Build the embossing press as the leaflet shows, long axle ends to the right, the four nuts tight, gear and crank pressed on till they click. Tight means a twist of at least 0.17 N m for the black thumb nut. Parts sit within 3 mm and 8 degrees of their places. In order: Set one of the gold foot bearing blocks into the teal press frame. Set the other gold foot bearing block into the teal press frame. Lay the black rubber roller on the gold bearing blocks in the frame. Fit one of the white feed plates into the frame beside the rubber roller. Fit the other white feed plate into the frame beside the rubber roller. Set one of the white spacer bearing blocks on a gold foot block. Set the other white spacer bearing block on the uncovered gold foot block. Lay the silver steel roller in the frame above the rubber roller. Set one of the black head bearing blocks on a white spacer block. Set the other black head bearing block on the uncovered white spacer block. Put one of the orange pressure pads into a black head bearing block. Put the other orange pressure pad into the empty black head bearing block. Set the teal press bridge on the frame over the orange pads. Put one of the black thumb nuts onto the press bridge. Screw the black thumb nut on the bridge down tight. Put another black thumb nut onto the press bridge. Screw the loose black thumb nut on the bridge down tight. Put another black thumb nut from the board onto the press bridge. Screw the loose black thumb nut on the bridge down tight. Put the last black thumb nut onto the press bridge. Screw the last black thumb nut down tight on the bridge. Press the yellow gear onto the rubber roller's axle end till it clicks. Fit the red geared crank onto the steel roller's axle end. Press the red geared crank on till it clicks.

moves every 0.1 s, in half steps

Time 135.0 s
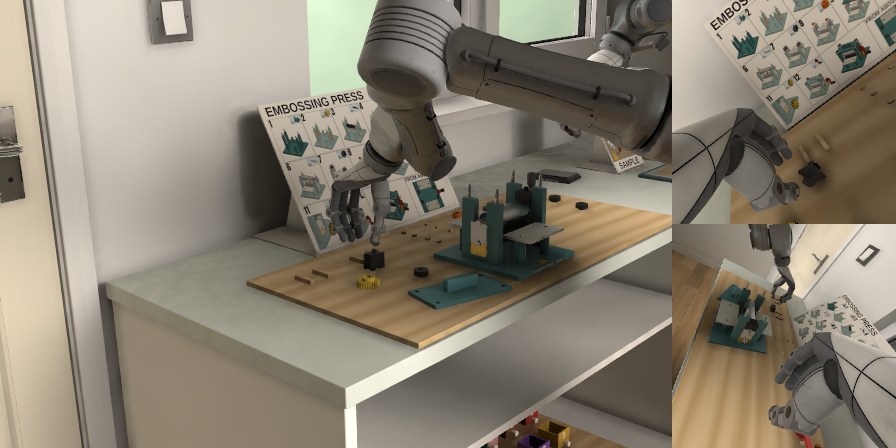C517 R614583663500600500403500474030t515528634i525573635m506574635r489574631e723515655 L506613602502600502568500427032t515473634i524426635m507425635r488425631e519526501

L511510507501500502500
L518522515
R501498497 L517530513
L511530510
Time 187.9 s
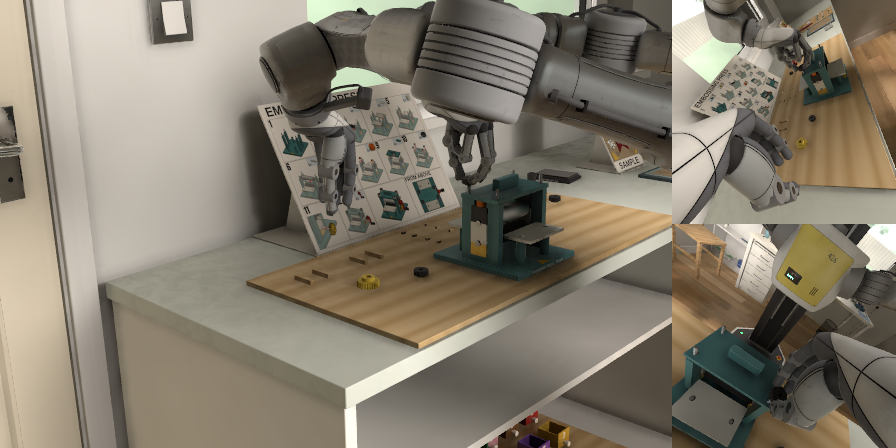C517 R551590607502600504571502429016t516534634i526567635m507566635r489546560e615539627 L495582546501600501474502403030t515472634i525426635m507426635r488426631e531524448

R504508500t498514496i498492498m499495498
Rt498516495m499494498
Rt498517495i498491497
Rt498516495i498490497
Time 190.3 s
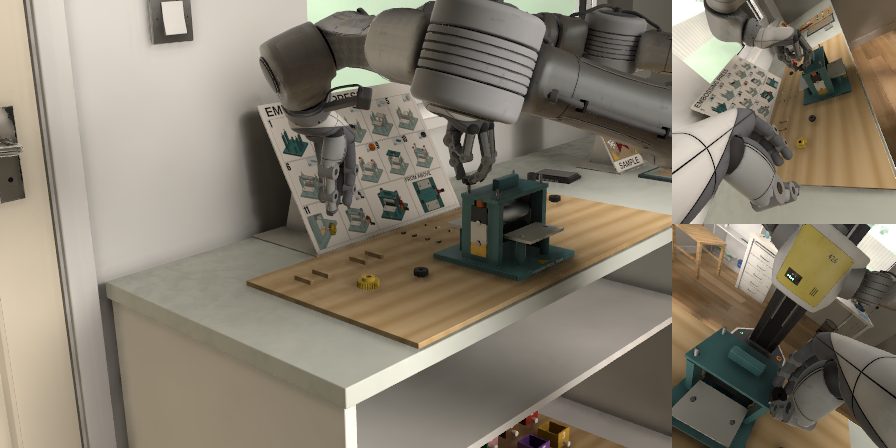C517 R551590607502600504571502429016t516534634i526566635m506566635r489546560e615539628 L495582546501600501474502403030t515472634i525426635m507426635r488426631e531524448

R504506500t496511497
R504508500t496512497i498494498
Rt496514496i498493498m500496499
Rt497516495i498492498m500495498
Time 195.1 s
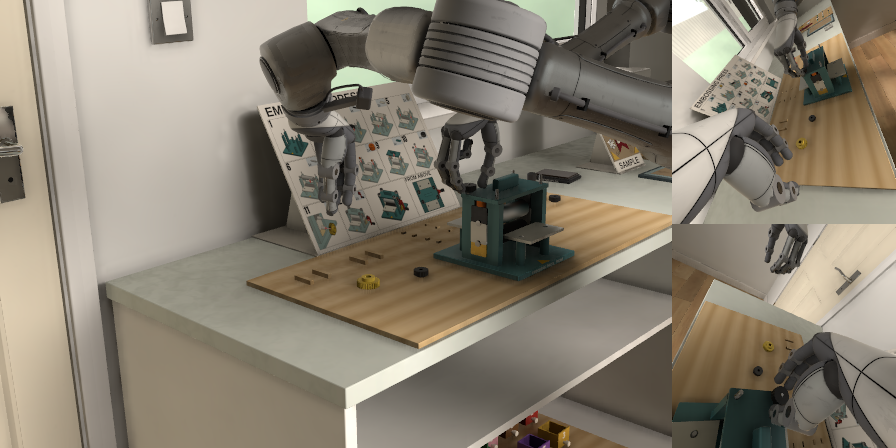C517 R551593607501600501404501471028t515529634i526572636m507573635r489544568e653524655 L495582546501600501474502403030t515472634i525426635m507426635r488426631e531524448

R499496503498420501500r500500503e486544508
R502498499497420499500r500500502
R503500498497412499500
R503498498497402499500
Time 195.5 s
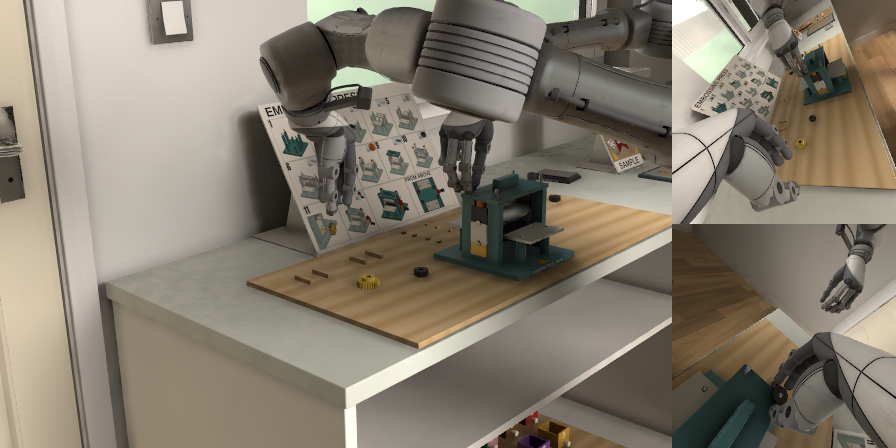C517 R551593607500600501447501415028t515529634i526572636m507573635r489543571e648536656 L495582546501600501474502403030t515472634i525426635m507426635r488426631e531524448

R502498496499394498500e414566460
R502498496499392498500
R502498496501392497500e397524423
R503500498501390497500
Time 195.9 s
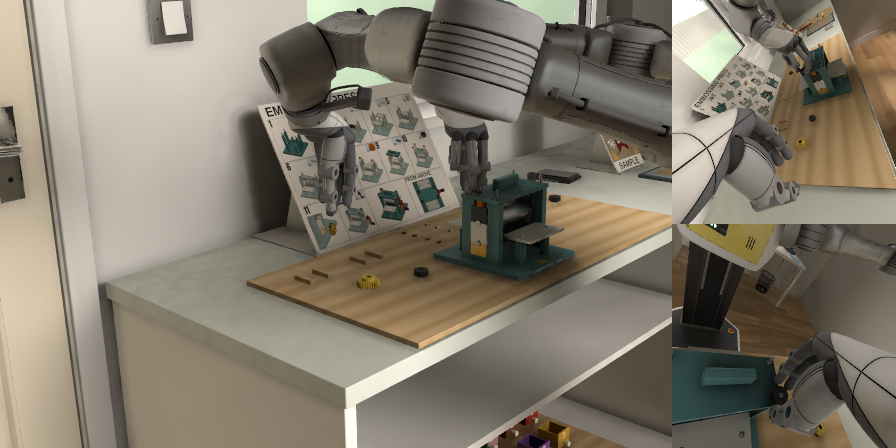C517 R551594607499600500525501403028t515529634i526572636m507573635r489543571e630546646 L495582546501600501474501403030t515472634i525426635m507426635r488426631e531524448

R502498496501400497500t500502501i500496500m500496500
R504496495502420496500t501503501i500495500m500495500e430486420
R505496497502446496500t501504500i500494500m500495500e456474440
Rt501506500m500495500
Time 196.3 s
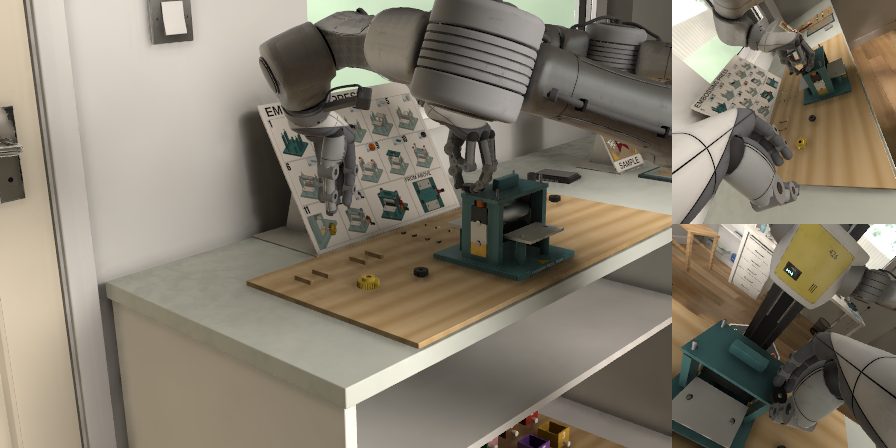C517 R552593607500600500568500427022t515530635i526568636m507569635r489543571e617545632 L495582546501600501474502403030t515472634i525426635m507426635r488426631e531524448

R504498500502494499500t501507498i499497499m499498499
Rt501515496i499495498m499495498r500500497
R504498500502514499500t502517495i499494498m499495497
R506498499500540500500t501517495i499494498r500500497e520494526
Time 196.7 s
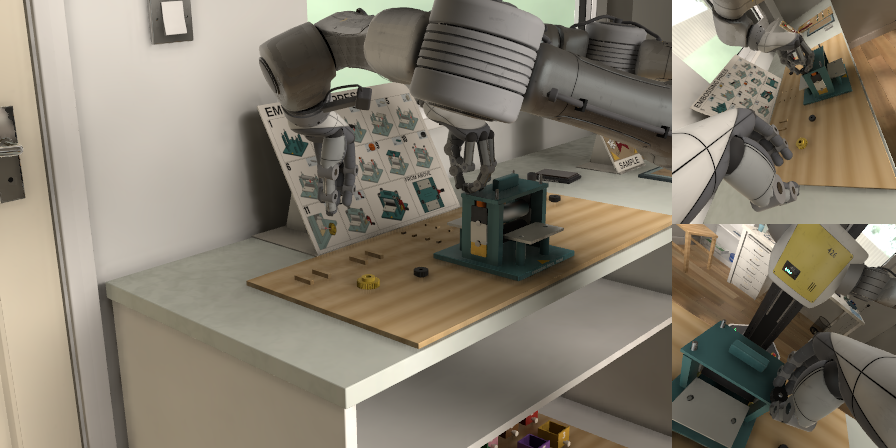C517 R551594607500600501564500423017t516533634i526566635m506566634r489544568e617544631 L495582546501600501474502403030t515472634i525426635m507426635r488426631e531524448

R506496499500568500500t501517495i499494498m500495498r500500497
R506496499500590500500t501517495r500500497
R506496499498602501500t501517495r500500497
R506496499498608501500t501516495m500496498r500501497
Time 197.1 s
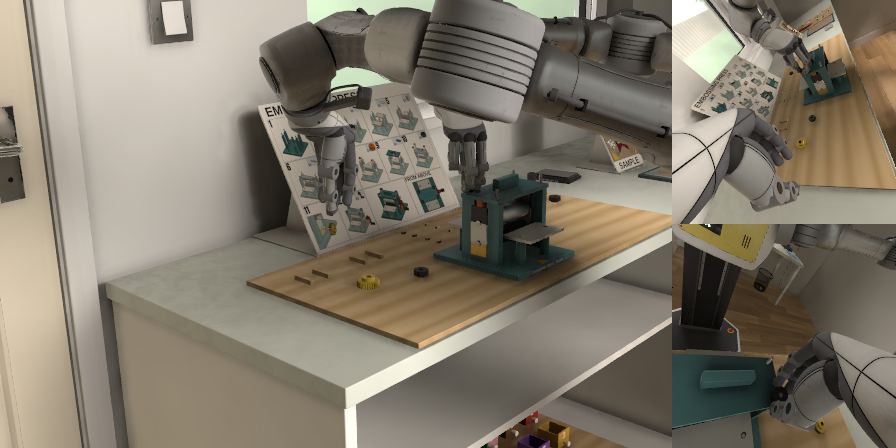C517 R551594607501600502502502400016t516533634i526565635m507566634r489544565e630542645 L495582546501600501474502403030t515472634i525426635m507426635r488426631e531524448

R504496500497608502500t501516495r500501497
R504496500498608504500t500515495r500501497e585450546
R503496498498600504500t500515495m500495498
R503496498498590504500t500515495i498493498m500494498r500501498
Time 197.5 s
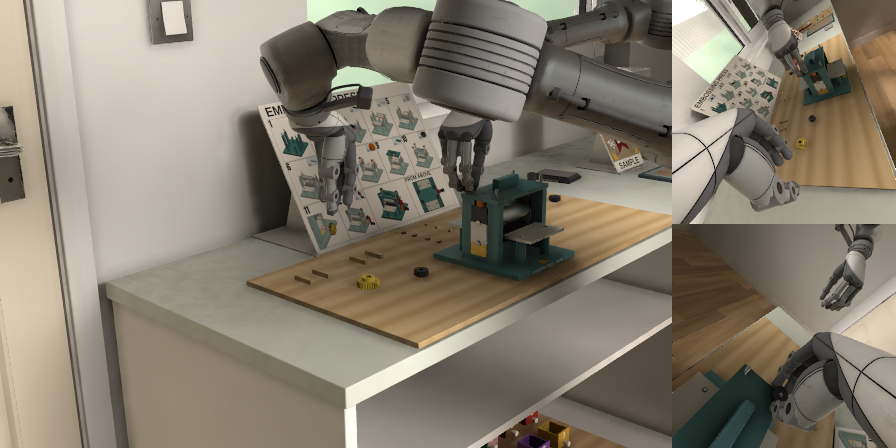C517 R551594607501600501432502427017t516534634i526566635m507567634r489545561e647531655 L495582546501600501474502403030t515472634i525426635m507426635r488426631e531524448

R503496498499582503500t501518494i498491497m500492497e531406482
R504496500499576503500t501519494r500502499
R505496497499572503500t501519494m499492497e509462488
R505496497499572503500t500519494e503516510
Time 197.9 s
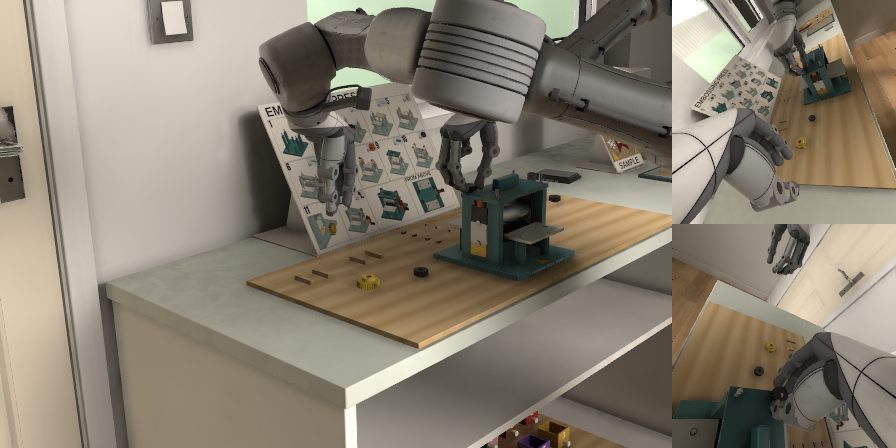C517 R551594607501600500403502475016t516534634i525566635m507567635r489547560e652516651 L495582546501600501474502403030t515472634i525426635m507426635r488426631e531524448

R504496500499584503500t500518494
R502496499499598503500t500517495
R502496499499606503500t500516495
R502496499501606502500t500516495e432480447
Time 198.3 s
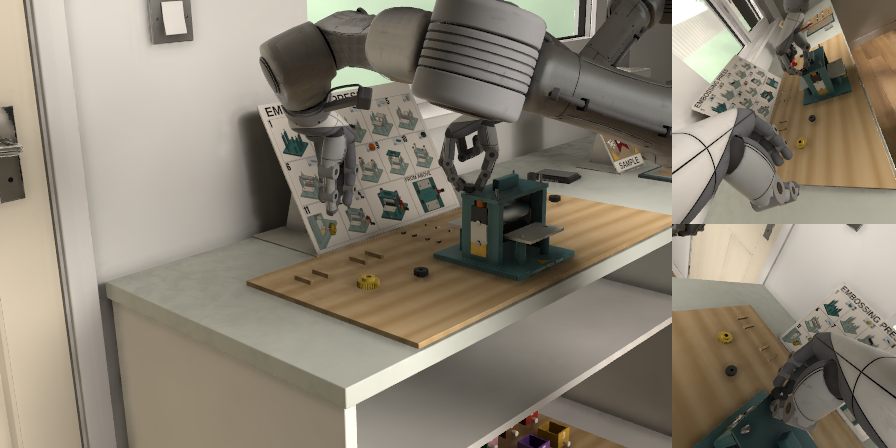C517 R551594607500600498411501546016t516535634i526566635m506567635r489547560e646519649 L495582546501600501474502403030t515472634i525426635m507426635r488426631e531524448

R502496499502606499500t499516495
R503496501502606499500t499516495e421480424
R503496501502594499500t499515495
R504496500502574499500t499515495i499492498m500492497
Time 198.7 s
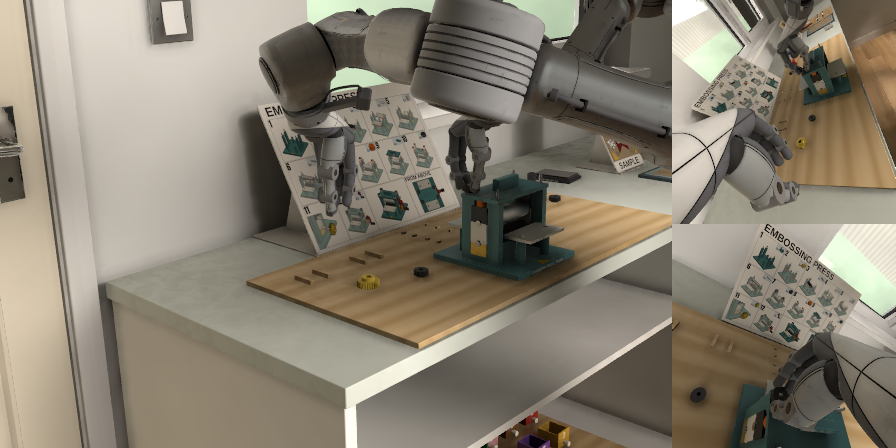C517 R551594608499600498458501591016t516534634i526565635m506567635r489547560e631514635 L495582546501600501474502403030t515472634i525426635m507426635r488426631e531524448

R504496500502544499500t499515495
R504496500502518499500t499515495
Rt498511497i499495498m500495498
R504498500502500499500t498510497
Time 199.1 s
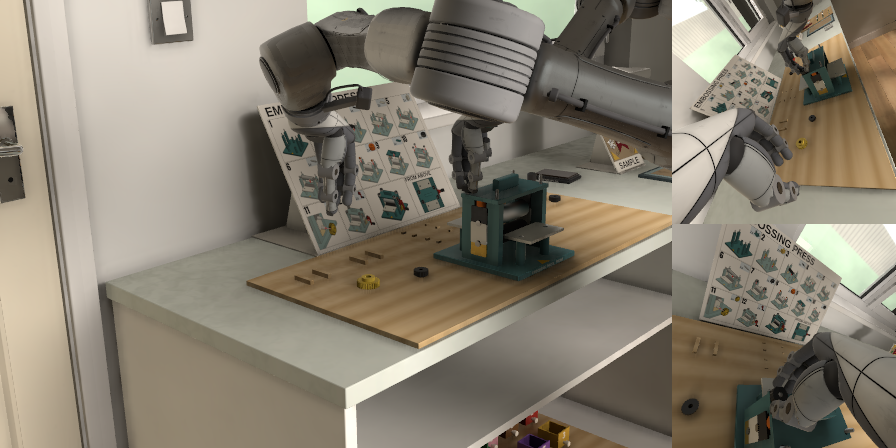C517 R551593608500600499478501597016t516534634i526565635m507567635r489547560e627514631 L495582546501600501474502403030t515472634i525426635m507426635r488426631e531524448

Rt498509497i499496498
R504496500500504500500t499504499i499498500m500498499
R504496500500508500500t500500499i500500501m500499500
R504494500500486500500t500499500m500501500e506496503
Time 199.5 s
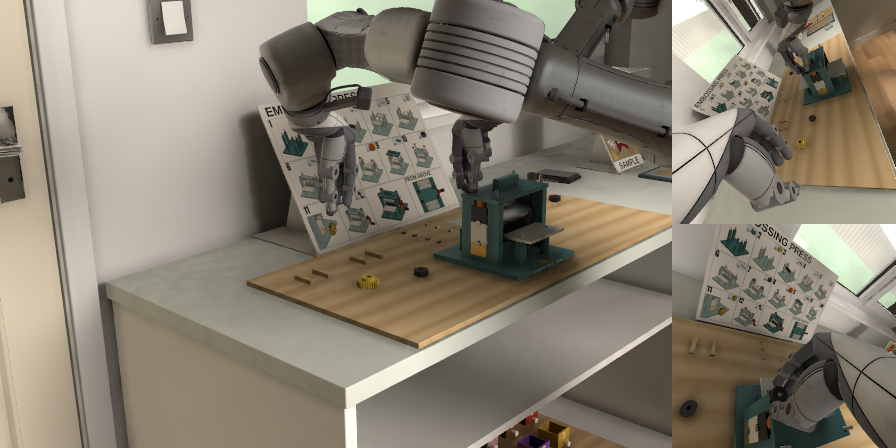C517 R551593608500600500479500598019t516533634i526567636m507568635r489547560e627514630 L495582546501600501474502403030t515472634i525426635m507426635r488426631e531524448

R504496500501454502500i500501500
R505496501501424502500t500499500m500501499
R503498501498404501500t500498500i500502499m500502500e564516569
R503500501498394501500t499496500i500503499m500504500
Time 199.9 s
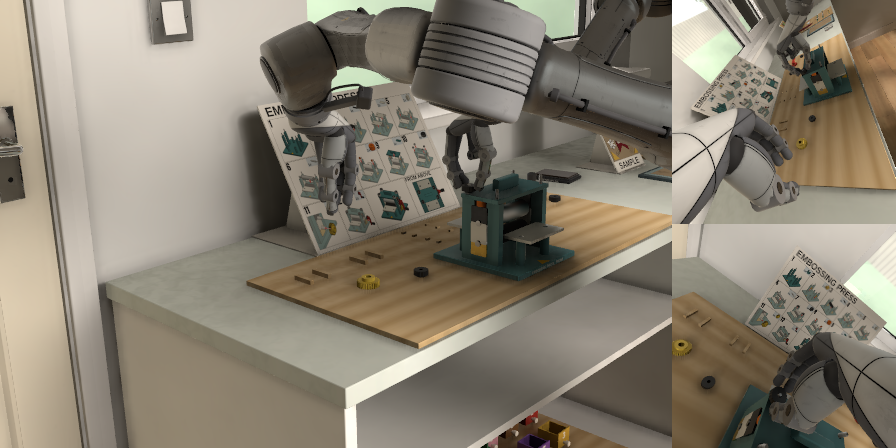C517 R551593608500600500427500569022t515531634i526569635m507570635r489547560e636514640 L495582546501600501474502403030t515472634i525426635m507426635r488426631e531524448

R504500500498392501500t500497500m500503500
R504498500498392501500i500504500m500502500r500498505e568526557
R504496500498392501500i499502500r500497507
R504496500497404502500r500497507e534492515
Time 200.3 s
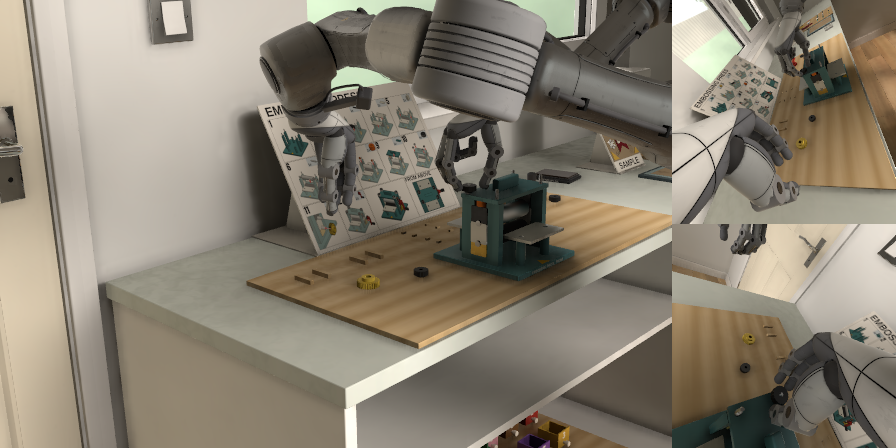C517 R551593607501600501400501504027t515529634i526572635m507572635r489545564e650519651 L495582546501600501474502403030t515472634i525426635m507426635r488426631e531524448

R503498501497418502500r500499506
R499494503497424502500e501514506
R499496503498424501500r500500503e491578528
R501498502498420501500e478620534
